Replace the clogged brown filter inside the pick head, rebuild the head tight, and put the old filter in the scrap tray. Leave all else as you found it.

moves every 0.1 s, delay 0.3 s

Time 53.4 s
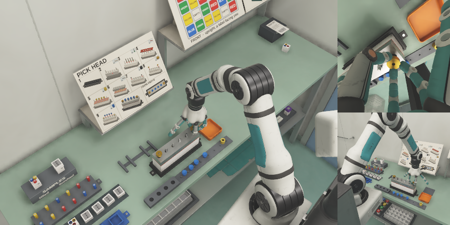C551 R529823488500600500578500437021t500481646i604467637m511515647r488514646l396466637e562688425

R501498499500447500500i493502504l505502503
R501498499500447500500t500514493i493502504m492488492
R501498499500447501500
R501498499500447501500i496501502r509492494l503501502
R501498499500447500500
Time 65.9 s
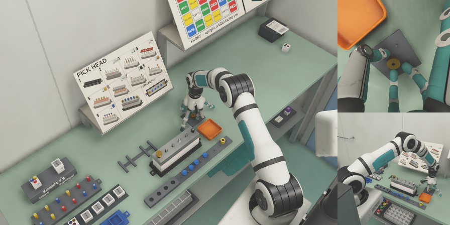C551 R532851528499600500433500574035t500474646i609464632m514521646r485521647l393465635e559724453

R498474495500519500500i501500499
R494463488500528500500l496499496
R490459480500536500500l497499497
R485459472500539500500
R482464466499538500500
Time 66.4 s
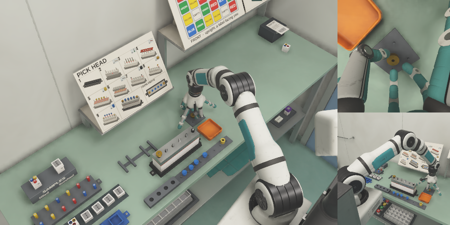C551 R531844527499600500448499586036t500474646i612464630m515521646r485521647l390465632e559717449

R480470462499537500500
R478475459499536500500
R477480457499534500500
R477483456499534500500
R476486455499533500500
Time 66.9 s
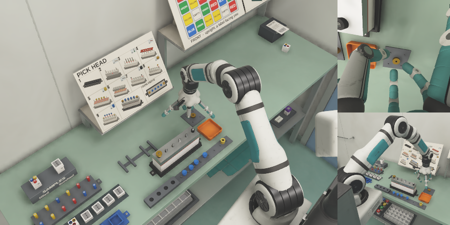C551 R522825510500600501516499599036t500474646i613464629m515521646r485521647l387464629e557698435

R476488455500533500500
R476490455500534500500
R476492455499535501500
R475495455499536501500
R476497455499538500500
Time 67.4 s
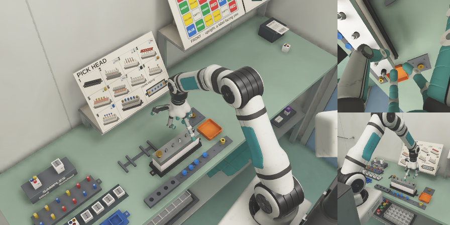C551 R509817486500600501571499570036t500474646i613464629m515521646r485521647l387464629e554688420

R478500458499541500500
R480502462500543500500
R484504470500546500500
R489505479500547501500
R496505489499532501500
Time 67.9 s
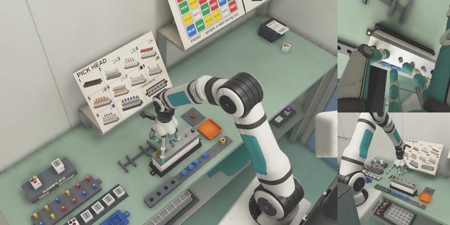C551 R496816462500600500600500506036t500474646i613464629m515521646r485521647l387464629e550684410

R500502496499513501500
hold
hold
hold
hold
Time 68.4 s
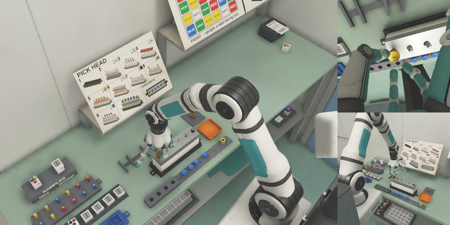C551 R492818454500600500588500453036t500474646i613464629m515521646r485521647l387464629e548684408

R501499501
R502499501
R502499501
hold
hold
R501504500
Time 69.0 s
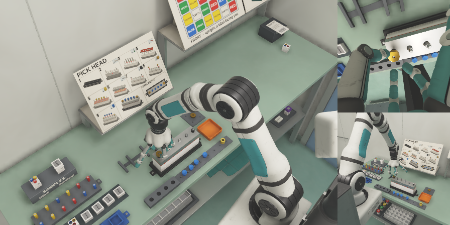C551 R492818455500600500588500453036t500474646i613464629m515521646r485521647l387464629e548684408

R501509500
R501510500
R501509500m500499501r501498500
R501507500t500504501m498496501r503496500
R501505500r503496500
Rt500504501m496495500r503495500
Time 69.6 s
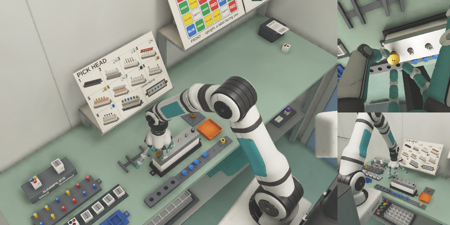C551 R492822455500600500588500453036t500474646i613464629m515521646r485521647l387464629e546686410

Rt500506500m496495500r503495500
Rt500504498i499500501m497497498r502497498
Rt500510495i496501504m495493496r505493496l504501503
Rt500515491i494502505m491488492r509489492l506502505
Rt500518490i494502505m490486491r510487491l506502505
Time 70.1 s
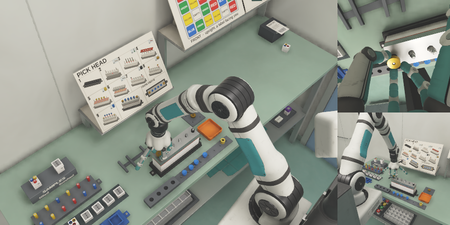C551 R492824455500600500588500453024t500480647i613464629m512516648r488516647l387464629e545686410

R501499500500496500500t500518490i494502505r510487491l506502505
R501499500501478500500t500517490i494502505m490487491r510487491l506502505
R502498500501458500500i494502505l506502504
R502498500500449500500i494502504l506502504
R501499500500447500500i494502504l507502504
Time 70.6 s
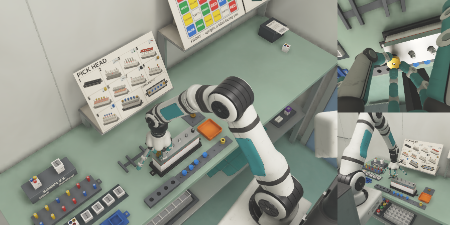C551 R492824455500600500591500459020t500483646i606466635m511515646r489514646l394466635e545687410

R501498500500447500500l507502504
R502498500500447500500i495502503r511487491l507502504
R501499500500447500500l506502503
R501498500500447500500i496501502l506502503
R501498500500447500500
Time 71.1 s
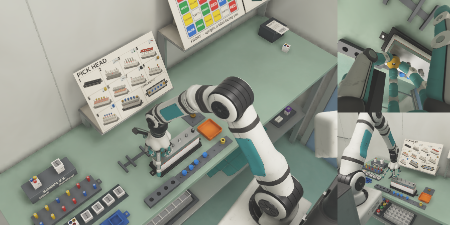C551 R492824455500600500587500550020t500483646i598469641m511515646r489514646l404469641e545686410

R501499500500447500500i497501501
R502498500500447500500
R501498500500446500500i497501501r512488491
R501499500500446500500
R501498500500447500500
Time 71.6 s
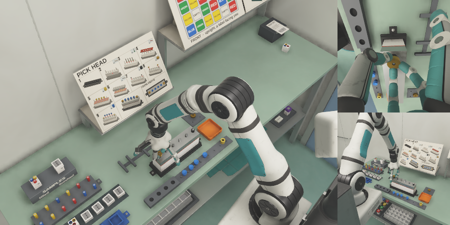C551 R492824455500600500505500600020t500483646i592470644m510515646r489514646l411471645e545686410

R501498500500447500500
R501499500500447500500
R501499500500447500500
R501498500500447500500
R501498500500447500500
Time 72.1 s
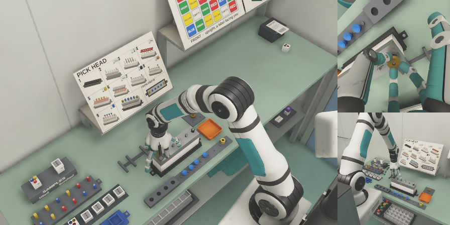C551 R492824455500600500419500558020t500483646i590471644m511515646r489514646l411471645e545686410

R501499500500447500500
R501499500500447500500
R501498500500447500500
R501498499500446500500
R501498499500446500500
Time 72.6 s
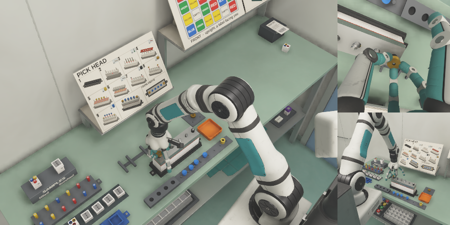C551 R492824455500600500407500464020t500483646i590471644m511515646r489514646l411471645e545687410

R502498500500447500500
R502499500500447500500
R501499499500447500500t500515492i499500501m490488492r511489492
R501498499500447500500t500507497i499500500m496494497r505495497
R502498500500447501500t500500499i500500499m500501500r500501500
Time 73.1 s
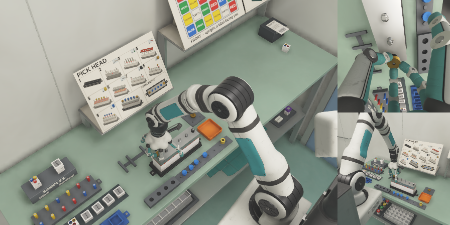C551 R492824455500600500480500402020t500483646i590471644m511515646r489514646l411471645e545687410

R502499500500461501500t500500499i501500500
R502499500500482500500t500500499i501500500m501501500r500501500
Rt500499500
Rt500499500m502501500r499501500
Rt500495500i504499498m503504500r497505499l496499498
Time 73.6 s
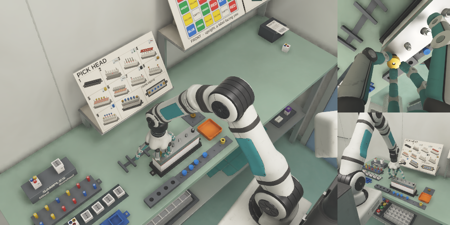C551 R492824455500600500559500420023t500481646i591471644m511516647r488516647l411471645e545686410

Rt500493500i513496492r496506499l486495492
R501499500500508500500t500495500r497504500l484495491
R501499500500528500500i513496491m501502500r499502501l487496492
R501499500500546500500i510496492l489496491
R501499500500553500500i508497494l492497493
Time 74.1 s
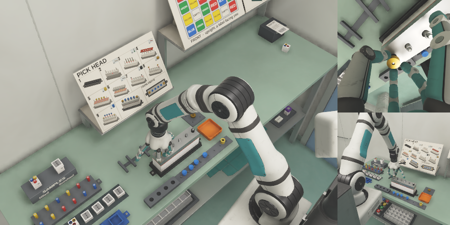C551 R492823455500600500559500419033t500475646i597469641m514519647r485520646l403469641e545686410

R501499500500553500500i506498495
R501499500500553500500i504499497l496499497
R501500500500553500500i503499498
R501499500500553500500
R502499500500553500500
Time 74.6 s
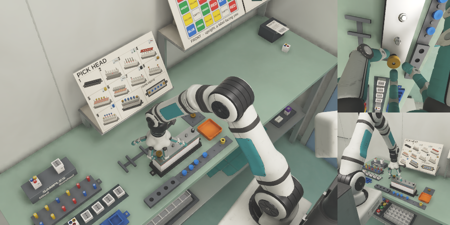C551 R492823455500600500477500403036t500474646i611464631m515521647r485521647l389464630e545686410

R502499500500553500500
R501499500500553500500
R501499500500553500500
R501499500500553500500
R501499500500553500500
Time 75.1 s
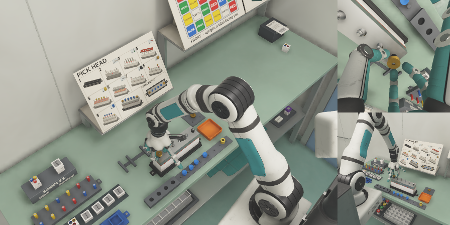C551 R492823455500600500406500466036t500474646i612464630m515521647r485521647l387464629e545686410

R501499500500553500500
R502500499500553500500
R502499500500554500500
R501499500500554500500
R501499500500553501500
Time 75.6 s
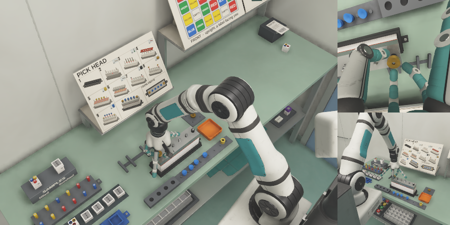C551 R492823455500600500420500560036t500474646i611464631m515521647r485521647l387464629e545686410

R501499500500553501500
R502499500500553500500
R502499500500553500500
R501499500500553500500
R501499500500553500500
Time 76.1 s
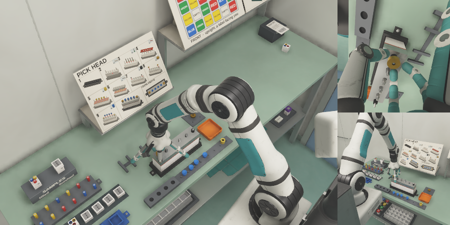C551 R492823455500600500508500600036t500474646i611464631m515521647r485521647l387464629e545686410

R501499500500553500500
R501499500500553500500t500501501m499498500r502498500
R501499500500553500500t500505501m497496500r503496500
R502500500500553500500t500504500r503495500
R502499500500553500500t500506500m497496500r503495500
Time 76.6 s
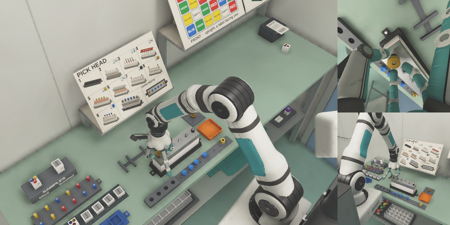C551 R492823455500600500588500548036t500474646i611464631m515521647r485521647l387464629e545686410

R501499499500551500500r502497500
R501499500501533500500t500505498i501500499m498497498r502497498l501500501
R501499500501512500500t500509495i498501501m495493496r505493496l503501503
Rt500513493i495502504m492490494r507490494l506502505
Rt500510495i493502505m494492495r505493495l508502506
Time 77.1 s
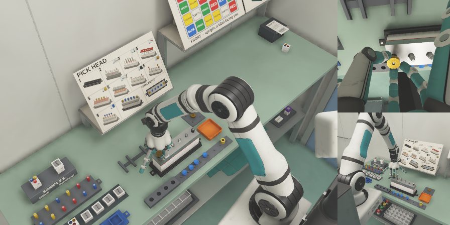C551 R492823455500600500590500456024t500480647i611464631m512517647r488516647l387464629e545686410

R502499500500498501500i495501504r505493496l507502505
R501499500500480501500i497501502l506502505
R501498500500459500500l506502504
R501498500500449500500t500510495l506502504
R501499500500447500500t500512494i497501502m494491495r508492495l506502504
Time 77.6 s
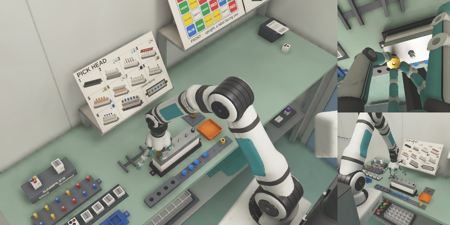C551 R492824455500600500590500456021t500481646i601467639m511515646r489514646l396466636e545686410

R501499500500447500500t500513493i495501503m493489494r509491494l507502504
R501498500500447500500m493489493r509491493l507502504
R502498500500447500500l504502502
R502498500500446500500i498501501l503501502
R501498500500446500500i498501501l503501501
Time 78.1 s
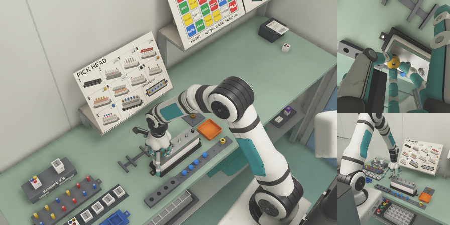C551 R492824455500600500588500548021t500482646i597468641m511516646r488514646l405469642e545686410

R501498500500447500500
R502498500500447500500i498501501r509492494
R502498500500447500500
R501499500500447500500
R501498500500447500500i498501501l501500500
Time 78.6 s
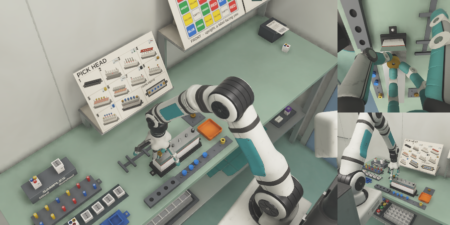C551 R492824455500600500507500600021t500482646i594469643m511515646r489514646l410471645e545686410

R501498500500447500500
R502499500500446500500
R502498500500446500500i498500501r509492494
R501498500500447500500
R501498500500447500500
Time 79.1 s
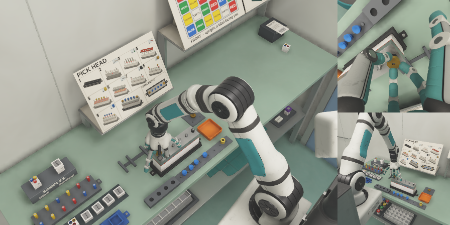C551 R492824455500600500420500561021t500482646i592471644m511515646r489514646l411471645e545686410

R501498500500447500500
R501499500500447500500
R501498500500447500500
R501498500500446500500
R501499500500446500500
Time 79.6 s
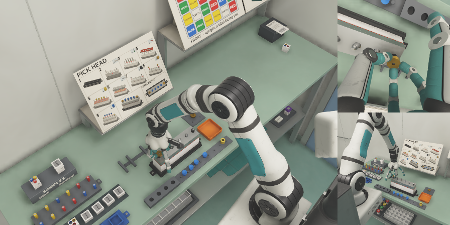C551 R492824455500600500406500466021t500482646i590470645m511515646r489514646l412471645e545686410

R501498500500447501500
R501498500500447501500
R502498500500447500500m493489494r509493494
R501498500501447500500t500506497m497495497r505496497
R501499500500447500500t500499500m501500500r500499500
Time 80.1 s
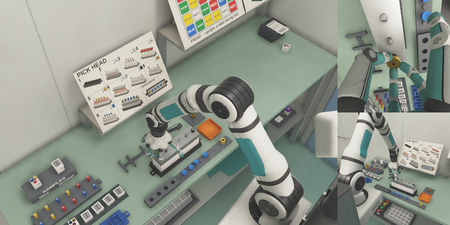C551 R492823455500600500478500403021t500482646i590470645m511515646r489514646l412471645e545686410

R502498500500458500500r499500500
R502499500500479500500t500499500m500500499r499501500
Rt500499500m500501500
Rt500498500i503499499m501502500r500502500l497499499
Rt500495500i505498497m503504501r498505500l494498497
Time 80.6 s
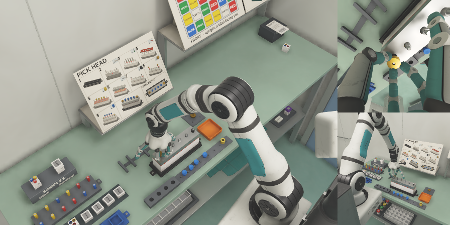C551 R492823455500600500560500420024t500480646i590470645m512516646r487515647l412471645e545686410

Rt500495500i512496493m503504500r497505500l488496493
R501499500500504500500i515496490r498504500l487496492
R501499500500522500500i515496489l484495489
R501499500500542501500t500499500i511497491l488496491
R502499500500552501500l491497493
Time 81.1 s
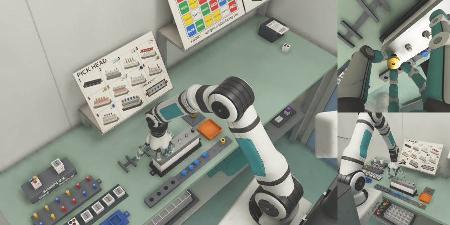C551 R492823455500600500560500420033t500475646i598468641m514520646r485520646l404468641e545686410

R502499500500553500500i504498496l495498496
R501499500500553500500l497499498
R500499499500553500500l498500499
R501499499500553500500i501500499
R502499500500553500500
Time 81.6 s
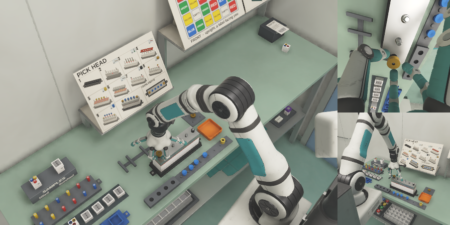C551 R492823455500600500484500401035t500474646i612464630m515521646r485521647l388463630e545686410

R502499500500553500500
R501499500500553500500
R501499500500553500500
R501499500500553501500
R501499500500553501500
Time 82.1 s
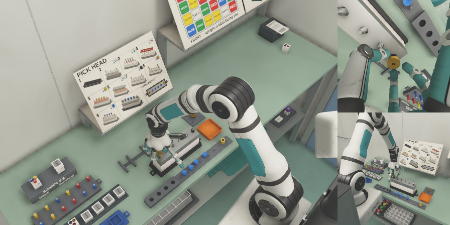C551 R492823455500600500408500460036t500474646i613464629m515521646r485521647l387464629e545686410

R502499500500554500500
R501500500499554500500
R501500500500553500500
R502499500500553500500
R502499500500553501500
